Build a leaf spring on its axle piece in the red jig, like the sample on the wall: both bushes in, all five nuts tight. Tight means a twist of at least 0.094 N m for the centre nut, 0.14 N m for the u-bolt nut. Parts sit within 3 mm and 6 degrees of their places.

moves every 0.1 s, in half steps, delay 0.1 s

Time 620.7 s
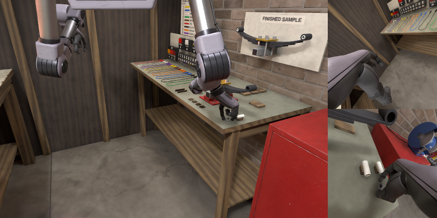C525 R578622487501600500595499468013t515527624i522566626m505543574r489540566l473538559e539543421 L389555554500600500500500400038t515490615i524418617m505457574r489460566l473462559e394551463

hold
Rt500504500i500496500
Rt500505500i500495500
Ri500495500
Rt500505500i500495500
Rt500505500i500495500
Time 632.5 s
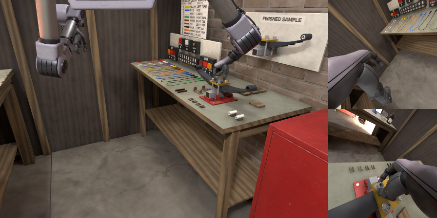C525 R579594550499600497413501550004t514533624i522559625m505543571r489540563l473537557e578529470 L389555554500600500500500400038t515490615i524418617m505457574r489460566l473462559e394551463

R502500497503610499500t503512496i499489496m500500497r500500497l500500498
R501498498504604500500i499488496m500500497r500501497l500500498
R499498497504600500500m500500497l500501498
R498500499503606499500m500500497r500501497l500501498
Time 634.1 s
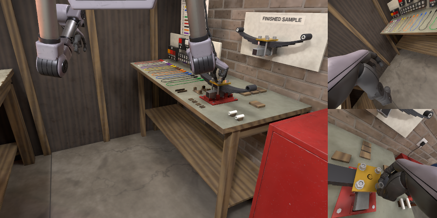C525 R578594549499600502599500514006t514532624i522561625m505544564r488542556l473539551e540550463 L389555555500600500500500400038t515490615i524418617m505457574r489460566l473462559e394551463

R503500502500374500500t500498500i500501500
R502498504502374501500t499497500i500502500
R503496502502374501500t500498499
R502496504502378501500m500500501r500500501l500500501
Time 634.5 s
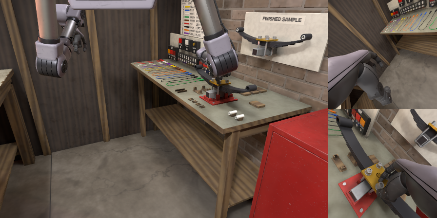C525 R579595549499600500551501586010t513529624i522563625m505544564r488542556l473539551e560542446 L389555554500600500500500400038t515490615i524418617m505457574r489460566l473462559e394551463

R501496503502386504500t501499500i500501500m500499505r500499505l500499504
R500498504502390504500t501499501i500501500m500500506r500498506l500499505
R501496503501394503500i500502500m500500506r500498506l500499505
R500496504501398503500m500500506r500499505l500500504
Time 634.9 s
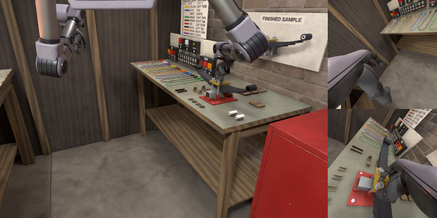C525 R579595549499600498476501597012t514528624i522565625m505544569r489540562l473538556e579530448 L389555554500600500500500400038t515490615i524418617m505457574r489460566l473462559e394551463

R498496503501394503500r500500504l500500503
R498496503501392503500i500501500m500500503l500500502
R495496504501386503500t501504500i500497500
R495498504501380503500t501505500l500500501
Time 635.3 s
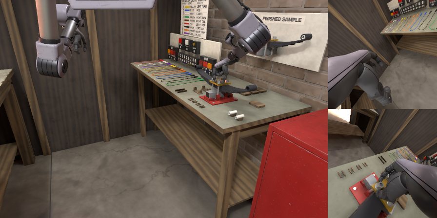C525 R579594550500600498415501553011t515528624i522565625m505543574r489540566l473538559e580528465 L389555554500600500500500400038t515490615i524418617m505457574r489460566l473462559e394551463

R493496503499406502500i500496500
R493496503499448502500t500504500i500496500
Rt500499500i500496500
Rt500504499i500498499
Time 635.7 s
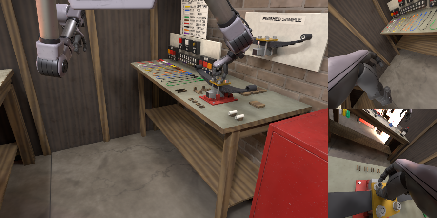C525 R578594550500600499401500512006t515531625i522561625m505544574r489540566l473538560e574530479 L389555555500600500500500400038t515490615i524418617m505457574r489460566l473462559e394551463

R498500499t501509497i500494497m500500497r500500498l500500498
Rt501508498i500497499r500500497
Ri500497499m500500497l500500497
Rm500500497r500500497
Rt502508498i500495498m500500497r500500497l500500498
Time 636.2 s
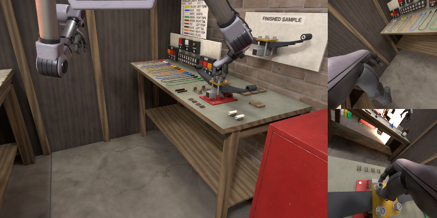C525 R578594550500600498401500512005t514532624i522560625m505544571r489540563l473538558e574530479 L389555554500600500500500400038t515490615i524418617m505457574r489460566l473462559e394551463

R501500498500532500500i500495499m500500497l500500498
R503502499500580500500m500500497r500500497l500500498
R505502496500610500500t502509498m500500497l500500498
R505500496500616500500t502509498i500492498m500500497r500501497l500501498
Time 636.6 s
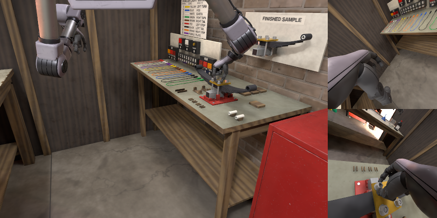C525 R579594550500600498411501545004t514533624i522560625m505544567r489540559l473538555e580528465 L389555554500600500500500400038t515490615i524418617m505457574r489460566l473462559e394551463

R502500497502612501500t502510497i499490496m500500497l500501498
R499500497504604500500t502511496i499488495m500501498l500501498
R499500497504602500500t502512496i499487495m500501498r500501499
R498500499503604499500t503512496l500501499
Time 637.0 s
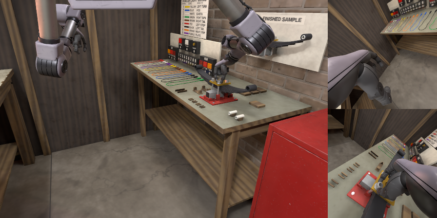C525 R579594549498600498467501595004t514534624i522560625m505544564r488541557l473539552e579529448 L389555554500600500500500400038t515490615i524418617m505457574r489460566l473462559e394551463

R498500499501608498500i499488496r500501499l500501499
R498500499501614498500r500501499
R498500499501620498500
R497500498502624497500
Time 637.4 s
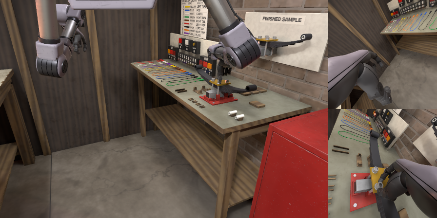C525 R579594549497600500544501590004t513534624i522560625m505545563r488542556l472540551e560542446 L389555554500600500500500400038t515490615i524418617m505457574r489460566l473462559e394551463

R497500498499626497500
R495500497499628497500
R494500498498626496500
R493500500498600496500t502506498i499494498
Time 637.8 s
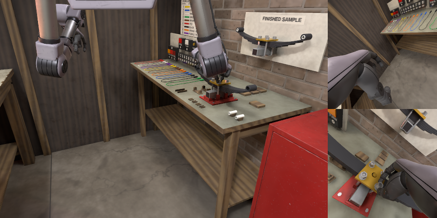C525 R579594548498600503595501533004t514534624i522560625m505545563r488543556l472540551e544549457 L389555554500600500500500400038t515490615i524418617m505457574r489460566l473462559e394551463

R496498502497556498500t499500500i500499500
R501500498498492499500t500499500i500501500
R503502499498428499500
R504502498498390499500t501499500i500501500
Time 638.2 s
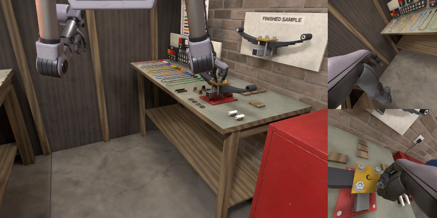C525 R578594549500600503600500501006t513532624i522561625m505545563r488543556l472540551e540550464 L389555555500600500500500400038t515490615i524418617m505457574r489460566l473462559e394551463

R504500500500376500500i500501500
R503498502502374501500t500497500i500502500
R502498504502372501500i500502500
R501498503502376501500
